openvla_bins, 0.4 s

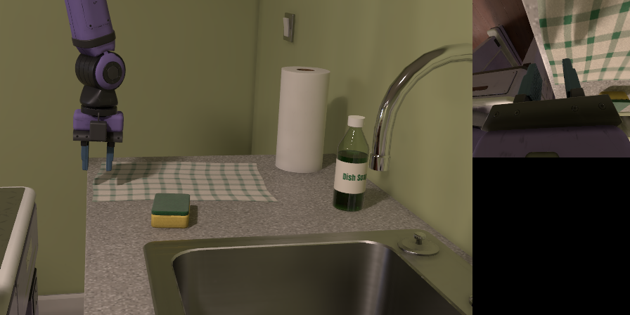R -280 10 1249, -9 96 27, 98 4 21, 35. Camera 1334, 5 -96 -28

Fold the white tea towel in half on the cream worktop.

127 131 130 128 128 128 95
